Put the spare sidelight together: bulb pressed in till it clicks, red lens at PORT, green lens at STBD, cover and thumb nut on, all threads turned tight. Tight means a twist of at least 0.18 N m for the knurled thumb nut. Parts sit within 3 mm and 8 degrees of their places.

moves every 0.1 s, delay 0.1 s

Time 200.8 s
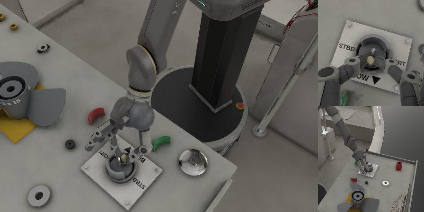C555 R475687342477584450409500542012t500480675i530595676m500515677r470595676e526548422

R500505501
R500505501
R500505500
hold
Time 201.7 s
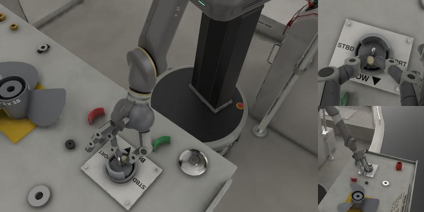C555 R475689342477584450409500542012t500480675i530595676m500515677r470595676e527550420

R500500500t500506498m500492497
Rt500502499m500498499
Rt500499500m500501500
Rt500497500m500502500
R500500501t500496500m500503500
Rt500495500i500502499m500505500r500502499
Rt500495500i500515492m500506500r500515492
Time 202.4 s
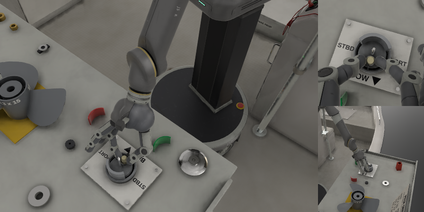C555 R475689342477584450409500542016t500478675i530595676m500518677r470595676e527550420

Rt500497500i500519489r500519489
R500499500i500519489r500519489
R501494501i500515489m500502501r500515489
R501488502i500511491r500511491
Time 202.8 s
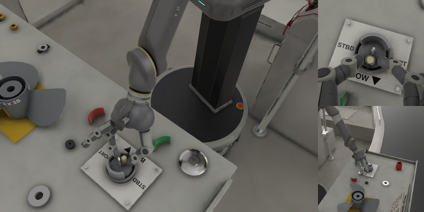C555 R475689342477584450409500542026t500474675i530612667m500523677r470612667e527550420

R501482504i500508493r500508493
R501479506
R499479509
R496483510
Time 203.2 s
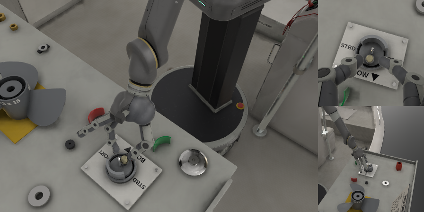C555 R475681344477584450409500542028t500474675i530623658m500525678r470623658e525544426

R497490506500500500500
hold
hold
hold
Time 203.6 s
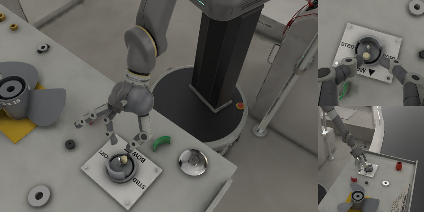C555 R474677346477583450409500542028t500474675i530624657m500525678r470624657e523540431

Rt500499501
R500500501t500490504i500496503m500509502r500496503
Rt500471507i500485511m500529505r500485511
Rt500447504i500474517m500550504r500474517
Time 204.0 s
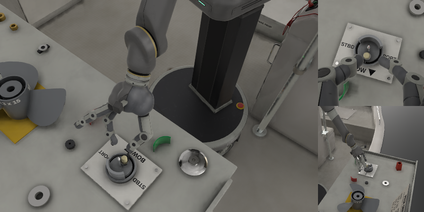C555 R474677346477584450409500542030t500472676i530623658m500526679r470623658e523540431

Rt500443497i500473516m500552499r500473516
Rt500459495i500479512m500537496r500479512
Rm500522494
Rt500488496
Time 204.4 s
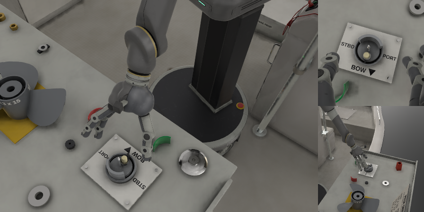C555 R474677347477584450409500542139t500418680i530596675m500580682r470596675e523540431

Ri500498501r500498501
R499500501t500500498i500495500m500498499r500495500
R497500504t500510499i500488500m500488500r500488500
R493501508
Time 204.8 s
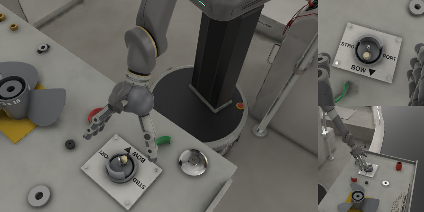C555 R474677347477583450409500542152t500408676i530590679m500589678r470590679e523540431

R489501513t500510499i500490499m500489499r500490499
R486500518500501501500t500508499i500490499m500489499r500490499
R483498521t500507500i500489500m500489500r500489500e498495506
R482495522501501501500t500507500i500488500m500488500r500488500e493494510
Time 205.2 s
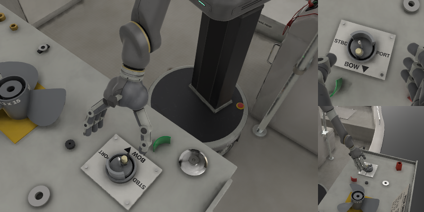C555 R470677352476583450410500543129t500421676i530575678m500574678r470575678e524539431

R480494524501502502500t500507500i500488500m500487500r500488500e494493510
R481494524t500507500i500488500m500488500r500488500e495493510
R482494524501502501500t500508500i500488500m500488500r500488500
R481494523501502501500t500509500i500488500m500488500r500488500
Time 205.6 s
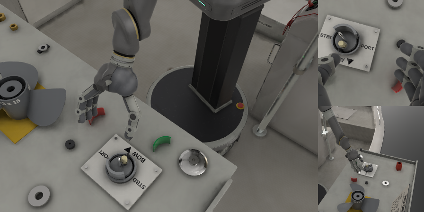C555 R460674363473583451411497545104t500430676i530559678m500557678r470559678e521536437

R481495523501501501500t500510500i500488500m500488500r500488500
R481497523501501502500t500510500i500488500m500488500r500488500
R481500524500502502500t500511500i500488500m500488500r500488500
R482504523500502501500t500511500i500488500m500488500r500488500
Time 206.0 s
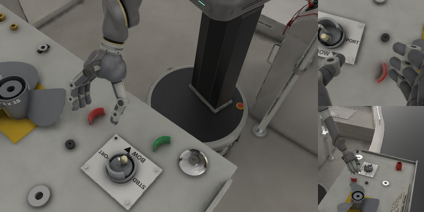C555 R452672374470583453412495547081t500440676i530545678m500544678r470545678e519534439

R483510520501501501500t500511500i500488500m500488500r500488500
R486516517501501501500t500511500i500488500m500488500r500488500
R492519510t500511500i500488500m500488500r500488500
R497518504t500512500i500488500m500490500r500488500
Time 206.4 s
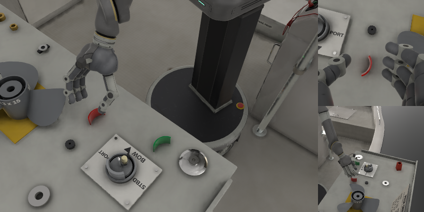C555 R445677381468583454413493548058t500450676i530533678m500532678r470533678e517537437

R499513501t500512500i500495500m500495500r500495500
R500509500t500513500i500495500m500497500r500495500
Rt500513500
Rt500513499
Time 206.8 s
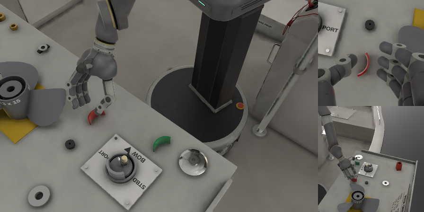C555 R445683382468583454413493548037t500463676i530524678m500523678r470524678e516542431

Rt500503499i500498500m500498500r500498500
Rt500504500i500499500m500499500r500499500
R500502500500500501500t500502500
R500510500t500503500i500501500r500501500
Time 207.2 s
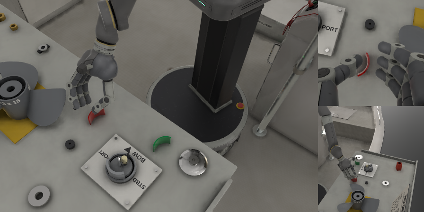C555 R445683382468583454413493548026t500472676i530521678m500521678r470521678e517542431

R500519500i500498500m500498500r500498500
R499521500t500505498i500496499m500496499r500496499
R499518500t500505500i500496500m500496500r500496500
R500510500i500497500r500497500
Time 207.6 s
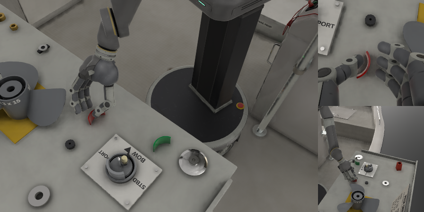C555 R444690382467583454413492548022t500475676i530520678m500520678r470520678e517548425

R500503500t500503501e499502498
Rt500501500e499500501
Rt500504498i500497499m500497499r500497499
Rt500501500i500499500m500499500r500499500
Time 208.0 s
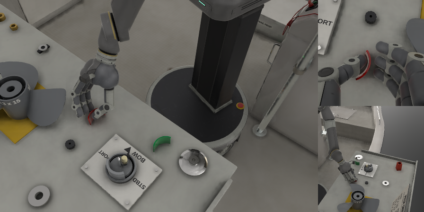C555 R444692382467583454413492549015t500479676i530517678m500517678r470517678e516550423

R501500500t500502500i500497500m500497500r500497500
R500501500t500503501i500496500m500496500r500496500
R500501500m500496500
Rt500504500i500495500m500496500r500495500
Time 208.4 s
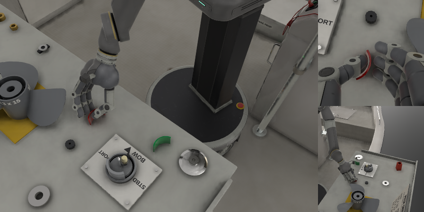C555 R445693382467583454413492548010t500481675i530514678m500515678r470514678e517550423

Rt500505500i500496500m500496500r500496500
Ri500496500m500496500r500496500
Rt500504500i500496500m500496500r500496500
Rt500501500i500499500m500499500r500499500
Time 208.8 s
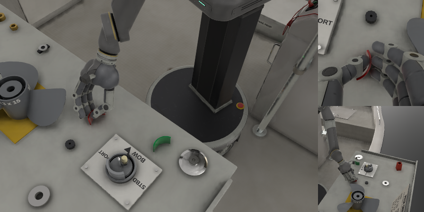C555 R445693382467583454413492548002t500486676i530510678m500511678r470509678e517550423

R500499500t500504498i500499499m500498499r500499499
R500490500t500508496i500498498m500496497r500498498
R501480498499501500500m500495497
R506471491498505499500t500508497i500497499m500493498r500497499
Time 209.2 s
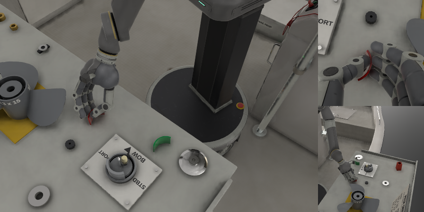C555 R445691382467583454413492548000t500487675i530507677m500511678r470507677e517549424

R512467482498509498500m500493498
R518469472497512497500t500506498m500492498
R523475465496513497500m500492497
R524481462496514497500m500491497r500498500
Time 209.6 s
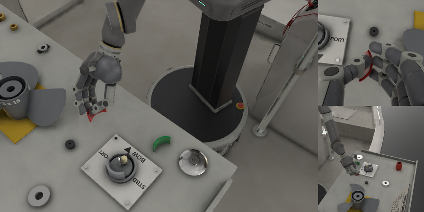C555 R449678375464582455419497559000t500489675i530505676m500511678r470505676e523539432

R526486460496514497500
R526494460495513497500i500499500
R524504462495511498500
R516517472497507499500e529525472
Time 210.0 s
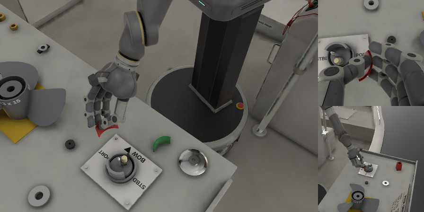C555 R460672358459581458433505574000t500489675i530504676m500511679r470504677e534539430

R508525483499503500500e522528473
R503522492e513522481
R501513497e507513489
R500505500e504506495
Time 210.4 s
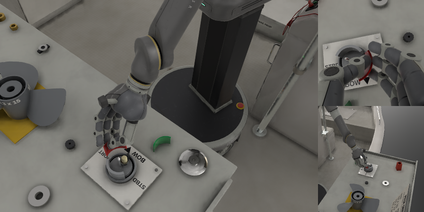C555 R465680349457580459439508579000t500489675i530503676m500511679r470504677e543549420

Re502502498
hold
hold
R500500500
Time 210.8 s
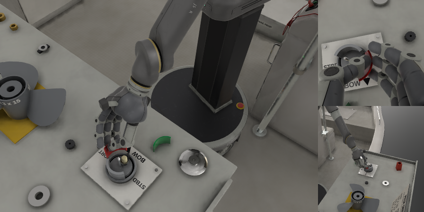C555 R465682349457580458438508578000t500489675i530503676m500511679r470504677e544550418

R501501499501501501500
R501501498503502501500m500490496
R502502496504503502500
R501502496505504502500
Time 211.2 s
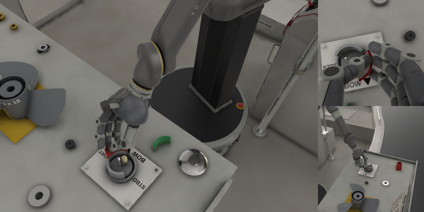C555 R466682348455581461440505580000t500489675i530503676m500511678r470504677e544551418

R503503496505504502500
R502503497504503502500
R501504498e497504498
R501505498e496503498
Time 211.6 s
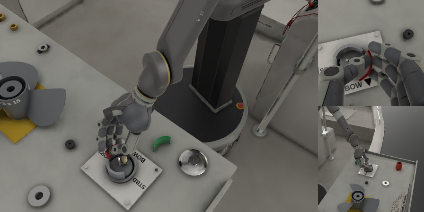C555 R467684347451581469444498583000t500489675i530503676m500511678r470504677e544553417

R500505499e499503497
R501505499500500500500e501504497
R501505499e502505497
R500505500e502505497
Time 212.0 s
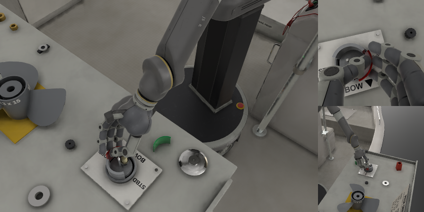C555 R467686346451581469444498583000t500489675i530503676m500511678r470504677e543554416

R499505501e502504497
R500505501e502504497
Re502503498
R500501500
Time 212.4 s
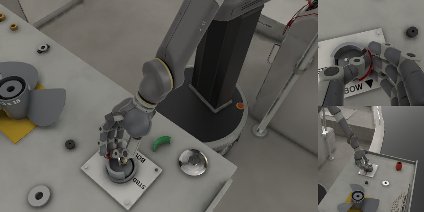C555 R467688346451581469444498583000t500489675i530503676m500511678r470504676e544556414

hold
hold
Rt500504498m500492497
R500500501t500501500m500497499
Rt500499500i500501500m500501500r500501500
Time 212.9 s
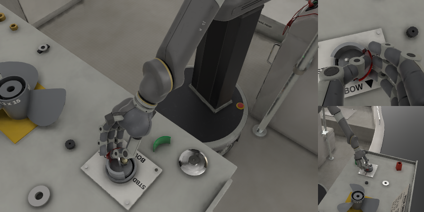C555 R467688346451581469444498583000t500489675i530503676m500511678r470504676e544556414

Rt500498500i500503500m500502500r500503500
Rt500497500i500504500m500503500r500504500
Rt500496500i500505500m500504500r500505500
hold
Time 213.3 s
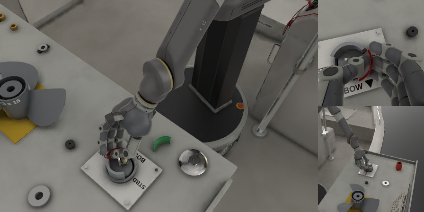C555 R467688346451581469444498583003t500487675i530505676m500513679r470506676e544556414

Rt500498500i500505501m500502500r500506501
Ri500505501m500500499r500505501
Ri500504501
R500495501
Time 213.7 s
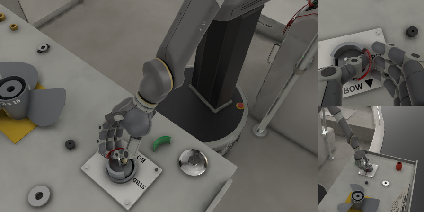C555 R467688346451581469444498583008t500484675i530511676m500516679r470512677e544556414

R501488502t500499500
R503482504501499500500i500501500r500501500
R504479505503497499500i500502501
R505482505505493498500
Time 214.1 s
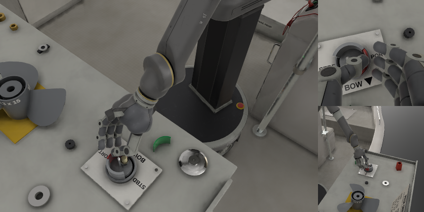C555 R467683347451581469443497582008t500484675i530513677m500515678r470513677e543552417

R505487505506490498500r500501500
R506491504507488498500r500501501
R506493502507488498500
R503495502505491498500
